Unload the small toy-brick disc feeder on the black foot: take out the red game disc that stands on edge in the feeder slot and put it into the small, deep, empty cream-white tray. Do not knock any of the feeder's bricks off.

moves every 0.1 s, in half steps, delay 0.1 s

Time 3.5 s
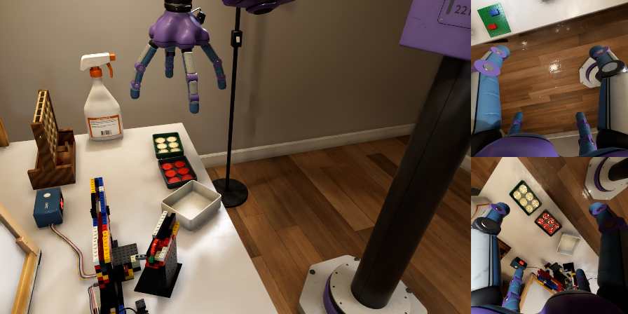C534 R470583448500600500540500408195t500390679i609500679m500609679r391500679 L594583275500600500420500561195t500610679i610500679m500390679r390500679

hold
Ri503500499r497500499
Ri513500494r487500494
Ri523500489r477500489
Ri526500486r474500486
Ri522500486r478500486
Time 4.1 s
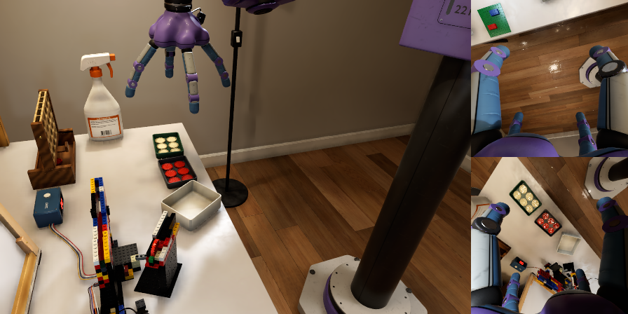C534 R470583448500600500540500408195t500390679i630500669m500609679r370500669 L594583275500600500420500561195t500610679i610500679m500390679r390500679

Ri515500488r485500488
Ri509500492r491500492
hold
Rt500501500m500499500
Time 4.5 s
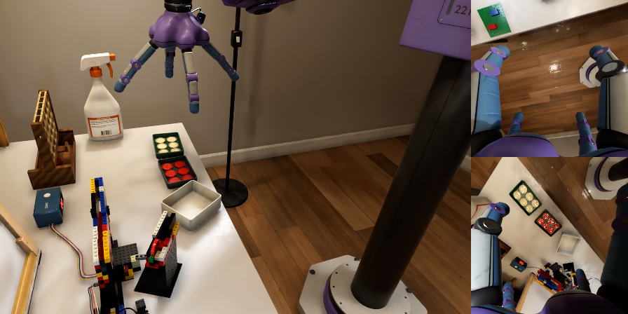C534 R470583448500600500540500408195t500390679i645500658m500609679r355500658 L594583275500600500420500561195t500610679i610500679m500390679r390500679

R500500489498498501500t500512500m500488500
R501502471495494504500
R502504449494490507500t500511500m500489500
R502504434491486508500t500506499m500490499
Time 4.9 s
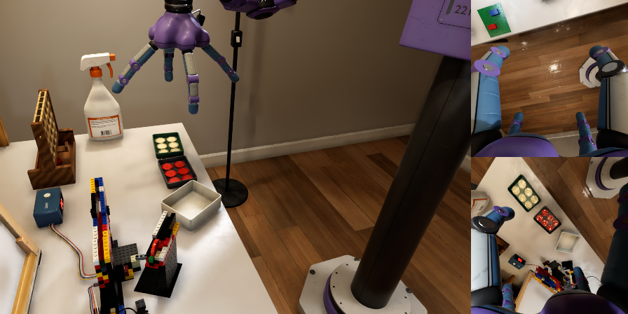C534 R470583444498600498543499410177t500402679i646500657m500598679r354500657 L593583275500600500420500561195t500610679i610500679m500390679r390500679

R503506416490480511500t500505500m500489500
R502508405490474513500t500505500m500489500
R503508396490468513500t500507500m500488500
R503508396490466511500t500508500m500489500
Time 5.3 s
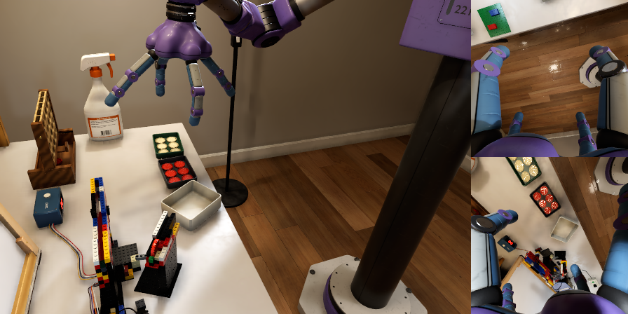C534 R470585422492599488560496420155t500410679i646500657m500584679r354500657 L593583275500600500420500561195t500610679i610500679m500390679r390500679

R504510400490466511500t500508500m500489500
R503510403490464513500t500508500m500488500
R504512404492464512500t500508500m500488500
R502512405493464509500t500508500m500488500
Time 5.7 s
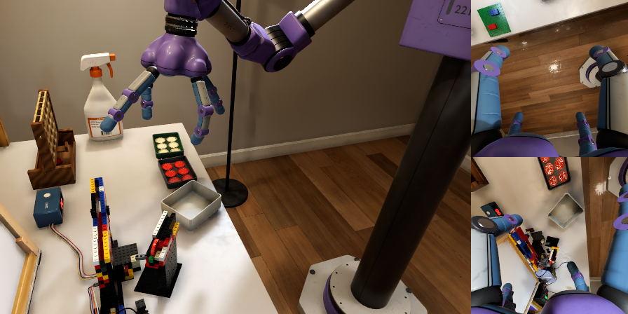C534 R471587401490597480579496439130t500420679i646500657m500570679r354500657 L594583275500600500420500561195t500610679i610500679m500390679r390500679

R502516403492464508500t500508500m500488500
R502518399492464508500t500508500m500488500
R502522399492466508500t500511500m500488500
R501526397492466508500t500512500m500488500
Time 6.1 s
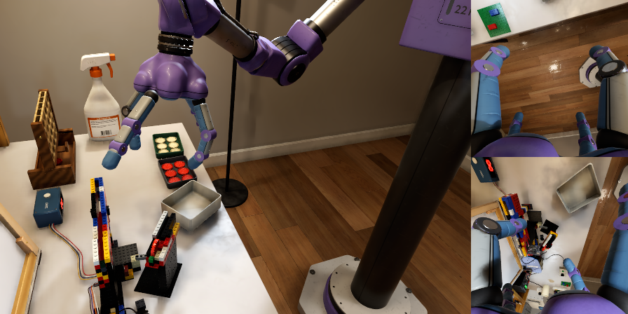C534 R472591379492596473593497462105t500431679i646500657m500556679r354500657 L594583275500600500420500561195t500610679i610500679m500390679r390500679

R501530406492472508500t500512500m500487500
R501532417492478508500t500512500m500487500
R499534433494482507500t500512500m500487500
R497534447495488504500t500512500m500487500
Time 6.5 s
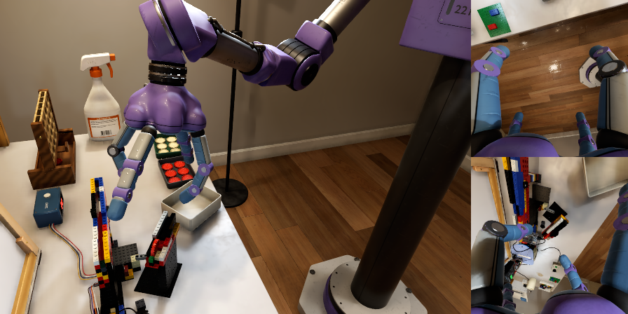C534 R472597361495595468598499481075t500446679i646500657m500541679r354500657 L594583275500600500420500561195t500610679i610500679m500390679r390500679

R497530462497494503500t500512500m500487500
R496526476t500512500m500487500
R497518488t500512500m500487499
Rt500512500m500493499
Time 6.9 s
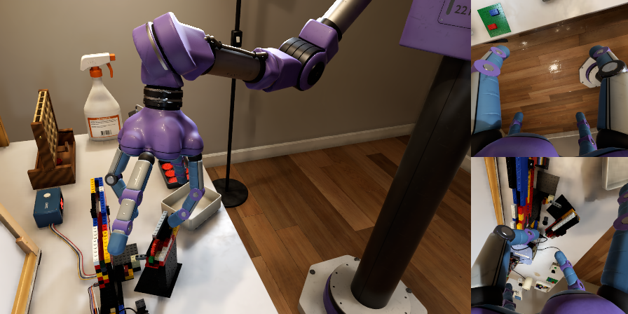C534 R472602355495594467599500484045t500462679i646500657m500526680r354500657 L593583275500600500420500561195t500610679i610500679m500390679r390500679

R500504500t500513500m500495499
Rt500513500
Rt500503498i499500501m500493497r501500501
Rt500512493i496500504m500479489r504500504
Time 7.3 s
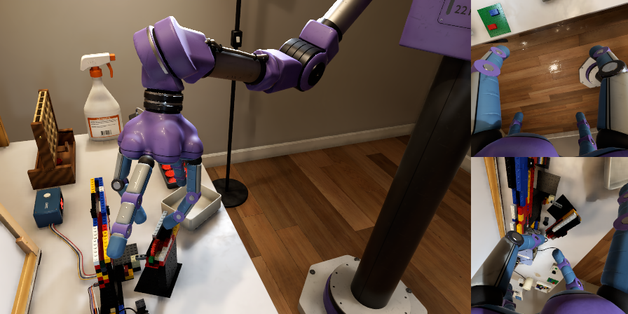C534 R472603355494594467599500483026t500475679i646500657m500521679r354500657 L593583275500600500420500561195t500610679i610500679m500390679r390500679

Rt500506498i499500501m500494497r501500501
Rt500515494i495500504m500485491r505500504
Rt500520489i492500506m500479484r508500506
Rt500494504i503500498m500510506r497500498
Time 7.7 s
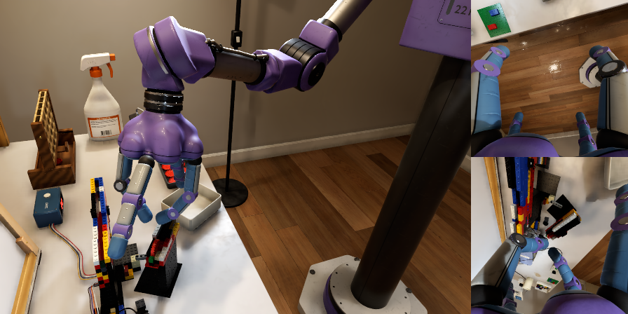C534 R472603355494594467599500483000t500487673i642500661m500506671r358500661 L594583275500600500420500561195t500610679i610500679m500390679r390500679

Rt500490507m500517510
R498506496
R497516488
R499526483i501500499r499500499
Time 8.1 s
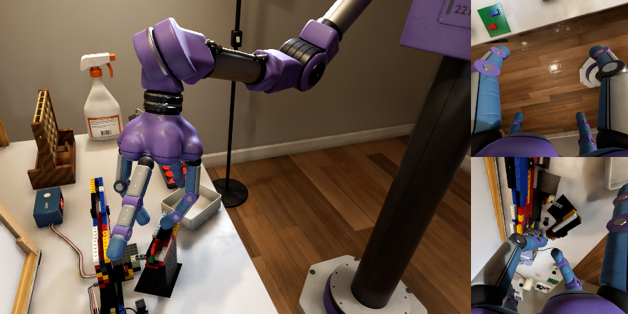C534 R471604355494594467599500483020t500480679i645500658m500519678r355500658 L594583275500600500420500561195t500610679i610500679m500390679r390500679

R501530487
R499530492
R498528496
R499522498
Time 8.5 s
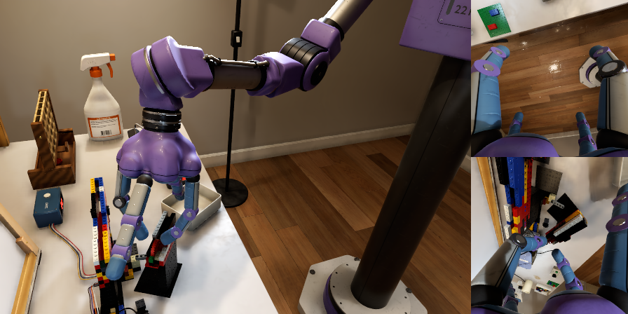C534 R471611352495594467599500483022t500479679i645500659m500520679r355500659 L593583275500600500420500561195t500610679i610500679m500390679r390500679

R500516500
R499510498
hold
hold
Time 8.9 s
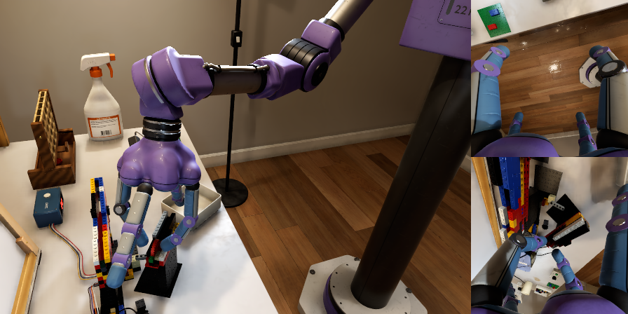C534 R471613352494594467599500483022t500479679i645500659m500520679r355500659 L594583275500600500420500561195t500610679i610500679m500390679r390500679

Rt500502500m500499500
Rt500506500m500495500
hold
Rt500506500m500494500
Rt500506500m500494500
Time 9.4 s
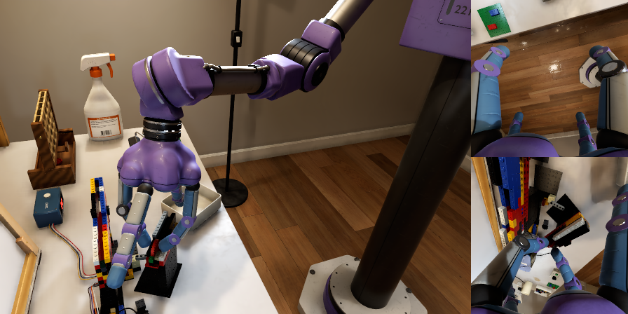C534 R471613352494594467599500483012t500484679i645500659m500517679r355500659 L594583275500600500420500561195t500610679i610500679m500390679r390500679

Rt500506500m500494500
Rt500506499m500494499
Rt500502499m500497499
Rt500505496i500500499m500492495r500500499
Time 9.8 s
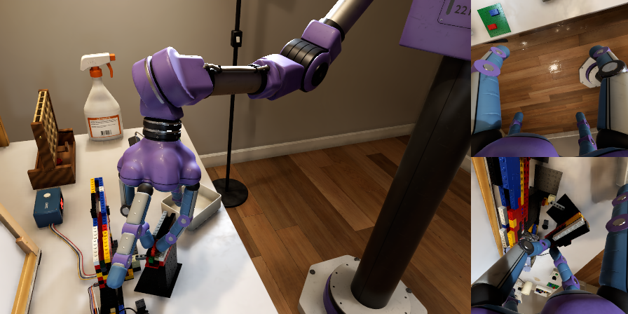C534 R471613352494594467599500483003t500490680i645500659m500513680r355500659 L594583275500600500420500561195t500610679i610500679m500390679r390500679

Rt500509494i496500503m500486491r504500503
Rt500511493i492500506m500484490r508500506
Ri493500506r507500506
Ri495500504r505500504
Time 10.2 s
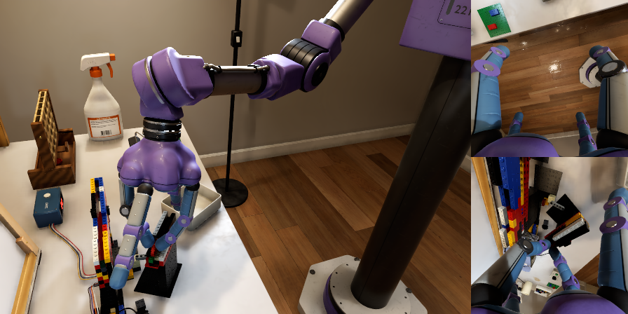C534 R471613352494594467599500483001t500490679i633500668m500511679r367500668 L594583275500600500420500561195t500610679i610500679m500390679r390500679

Ri497500502r503500502
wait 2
R501494502i498500501r502500501
R501488502i497500502r503500502
R501478502
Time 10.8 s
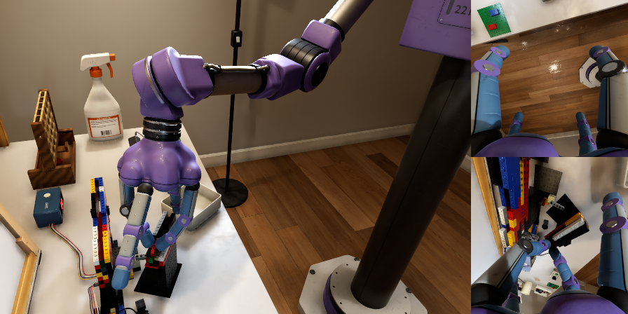C534 R471612352494594467599500483001t500490679i629500671m500511679r371500671 L594583275500600500420500561195t500610679i610500679m500390679r390500679

R501472502i496500502r504500502
R499466503i498500501r502500501
R499464503
R499472503i497500501r503500501
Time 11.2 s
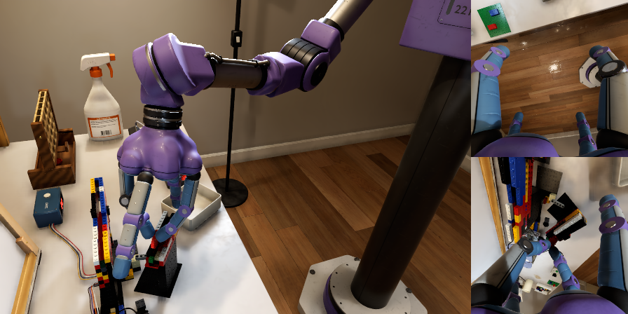C534 R471606352494594466599500483001t500490679i625500673m500511679r375500673 L593583275500600500420500561195t500610679i610500679m500390679r390500679

hold
hold
R503500501500498500500i495500502r505500502
R509492516503496501500
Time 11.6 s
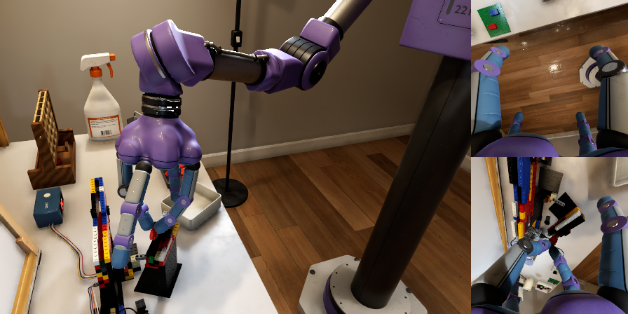C534 R471604353494594467599500483001t500490679i622500674m500511679r378500674 L593583275500600500420500561195t500610679i610500679m500390679r390500679

R516484537506496504500i495500502r505500502
R524482555510492509500
R529484568516488511500
R530494579522484515500
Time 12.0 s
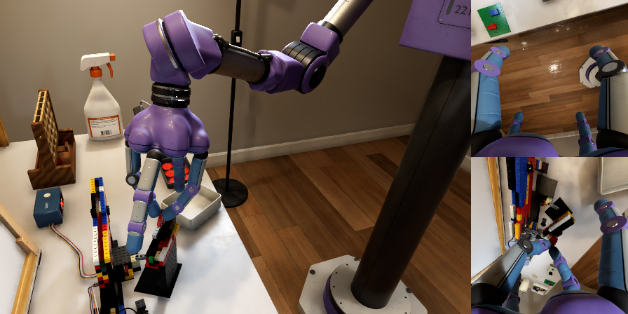C534 R475600361491595471599506488001t500490679i617500676m500511679r383500676 L593583275500600500420500561195t500610679i610500679m500390679r390500679

R527502587525482517500
R522514586527482517500
R515524585529480516500
R511536585530480518500
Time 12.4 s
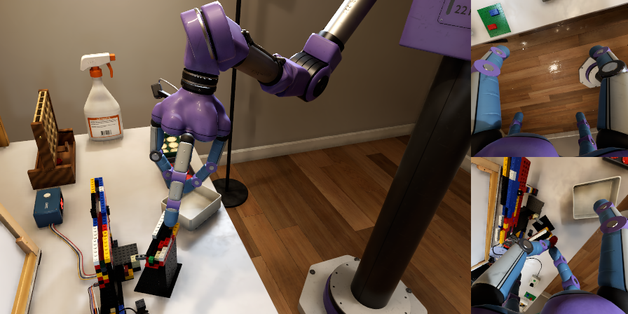C534 R480601377482597483598518500001t500490679i617500676m500511679r383500676 L594583275500600500420500561195t500610679i610500679m500390679r390500679

R507544586528482519500
R503552582525484517500
R498558575522486515500
R497558563515490509500
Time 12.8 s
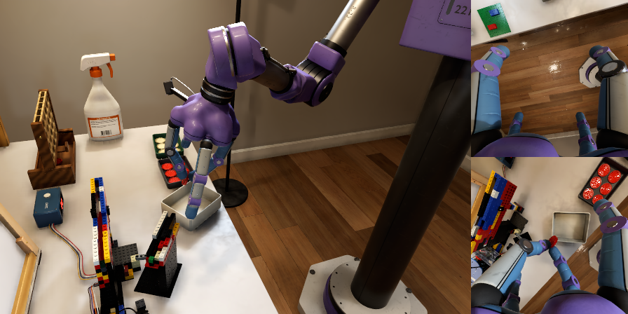C534 R480611398469595500593530520001t500490679i617500676m500511679r383500676 L593583275500600500420500561195t500610679i610500679m500390679r390500679

R496554550509494505500
R497546534
R500536520
R500520509
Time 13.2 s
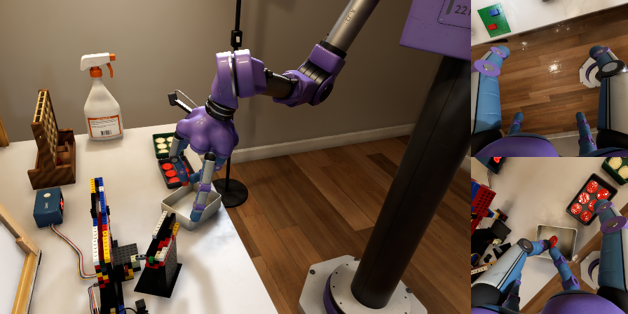C534 R480622407466594504591532525001t500490679i617500676m500511679r383500676 L594583275500600500420500561195t500610679i610500679m500390679r390500679

hold
hold
hold
R500516500
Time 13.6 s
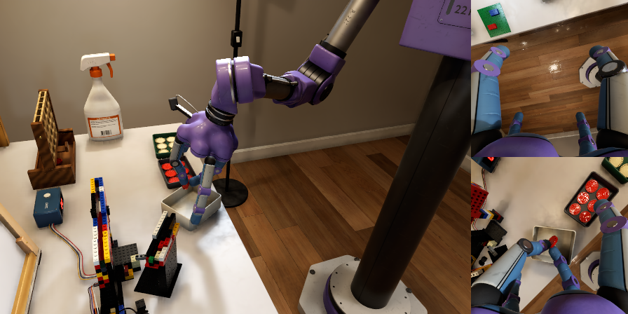C534 R480623408466594504591532525001t500490679i617500676m500511679r383500676 L594583275500600500420500561195t500610679i610500679m500390679r390500679

R500532500
R500542500
R500542500
R500538500
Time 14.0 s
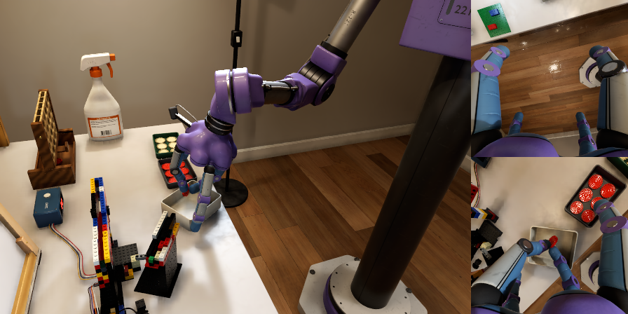C534 R479631408466594504591532525001t500490679i617500676m500511679r383500676 L594583275500600500420500561195t500610679i610500679m500390679r390500679

R500532500
R500524500
R501518502
hold
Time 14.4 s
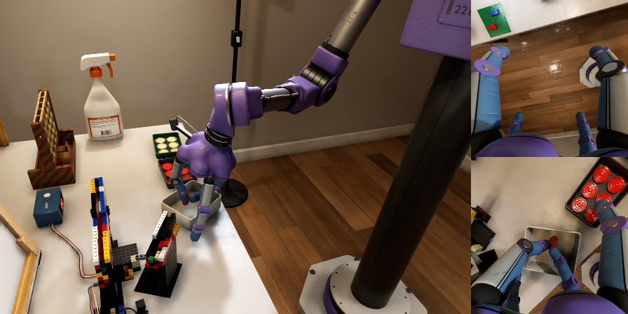C534 R479636408466594504591532525001t500490679i617500676m500511679r383500676 L593583275500600500420500561195t500610679i610500679m500390679r390500679

R500502500
hold
hold
Rt500505498m500492496
Rt500501500m500499500
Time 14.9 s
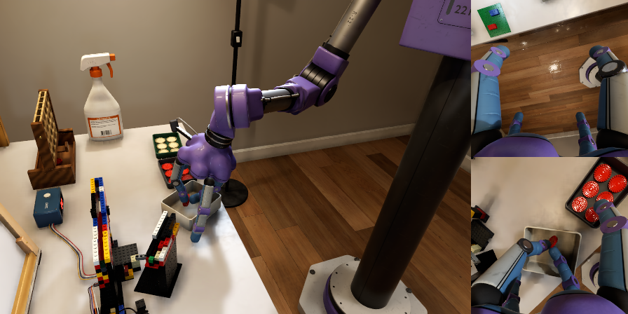C534 R479637408466594504591532525001t500490679i617500676m500511679r383500676 L593583275500600500420500561195t500610679i610500679m500390679r390500679

Rt500498500m500502500
Rt500496499m500504499
Rt500494499i508500496m500505499r492500496
Rt500494500i516500491m500505500r484500491
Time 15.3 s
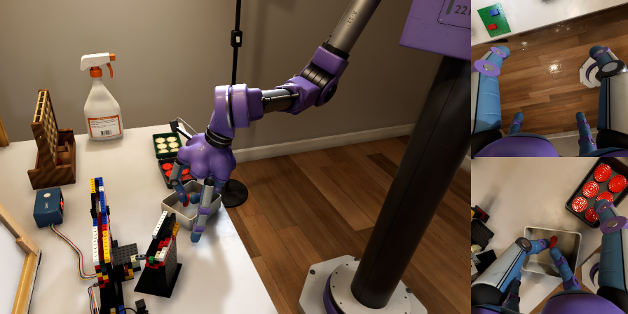C534 R479637408466594504591532525007t500487679i617500676m500514679r383500676 L594583275500600500420500561195t500610679i610500679m500390679r390500679

Rt500497500i517500490m500503500r483500490
Ri516500489m500501500r484500489
R500494500i512500491r488500491
R500482500i509500493r491500493
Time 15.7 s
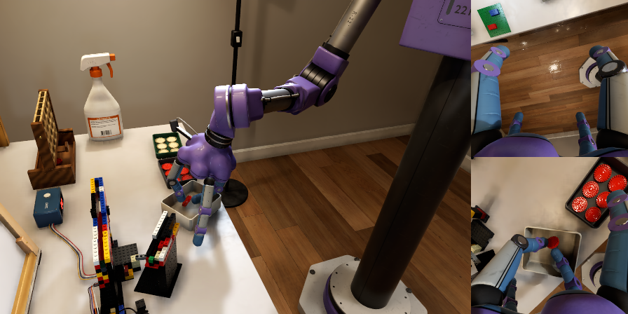C534 R479637408466594504591532525015t500483678i636500665m500517678r364500665 L594583275500600500420500561195t500610679i610500679m500390679r390500679

R500466500
R503454501i503500498r497500498
R506444504t500490500i503500499m500510500r497500498
R509432507i503500499
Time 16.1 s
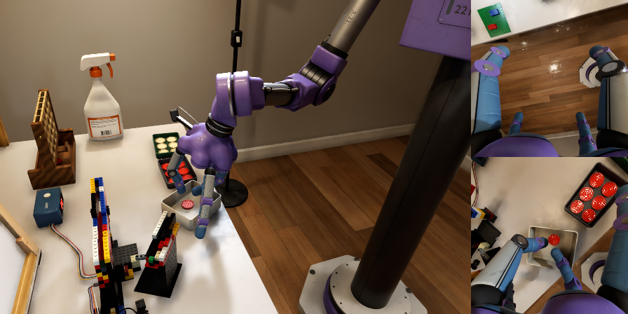C534 R480627408466594503591533525018t500481678i644500659m500519678r357500659 L594583275500600500420500561195t500610679i610500679m500390679r390500679

R513426510i502500498r497500498
R516426513i501500499
R520434515i501500499
R520444515i503500497
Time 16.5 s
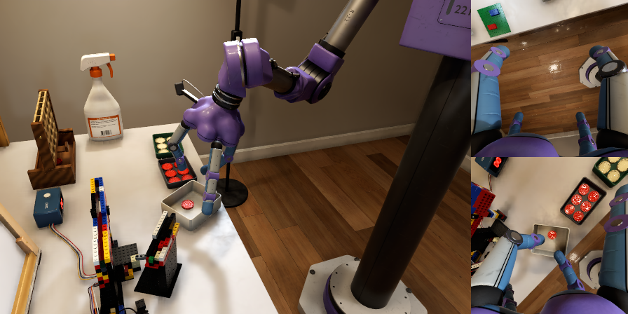C534 R483614411465594503591533525034t500473678i643500661m500527678r353500657 L594583275500600500420500561195t500610679i610500679m500390679r390500679

R516464511i504500496
R506484504
Ri505500496
Ri503500497
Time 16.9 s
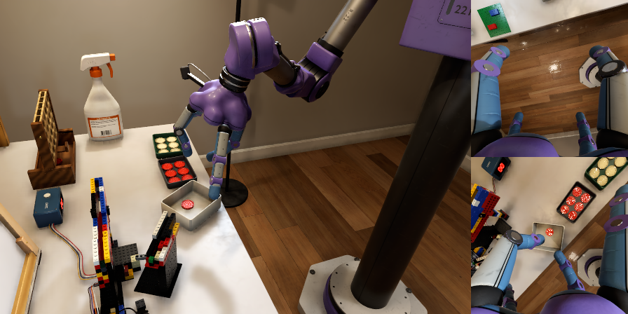C534 R485607412466594503591533525035t500473678i643500660m500527679r354500657 L594583275500600500420500561195t500610679i610500679m500390679r390500679

Ri503500497
Ri501500499
hold
hold
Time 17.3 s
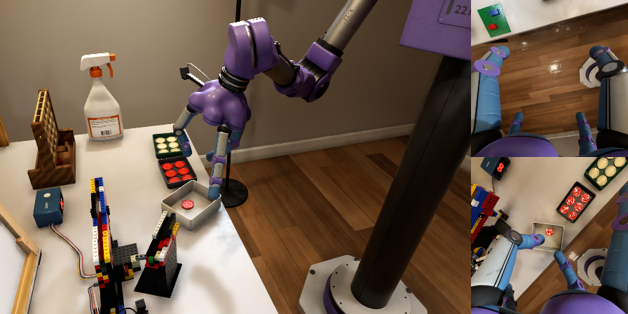C534 R485607412466594504591532525035t500473678i646500657m500527679r354500657 L594583275500600500420500561195t500610679i610500679m500390679r390500679

hold
hold
hold
hold
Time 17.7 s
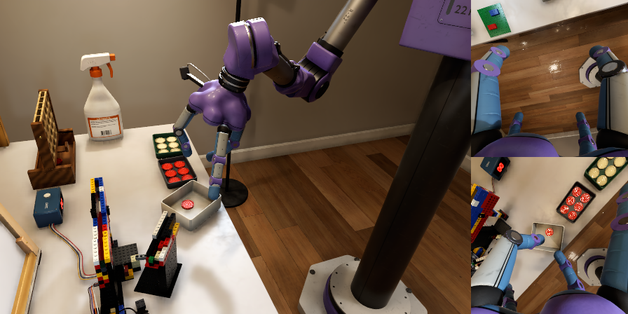C534 R485607412466594504591532525035t500473678i646500657m500527679r354500657 L594583275500600500420500561195t500610679i610500679m500390679r390500679

hold
hold
hold
hold
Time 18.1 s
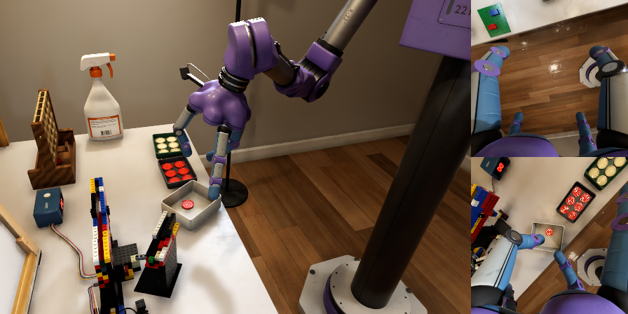C534 R485607412466594504591532525035t500473678i646500657m500527679r354500657 L594583275500600500420500561195t500610679i610500679m500390679r390500679

done
